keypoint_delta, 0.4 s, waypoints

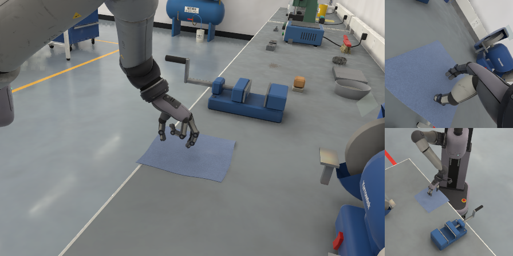R -9 364 656, -1 100 1, 97 1 -23, 50, tips 13 8 104, 20 70 105, 5 70 105, -8 34 56. Camera 1197, 4 45 89, 100 -8 0

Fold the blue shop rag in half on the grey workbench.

R500510500505500499496500501t500500500i501500500m500500500r500500499
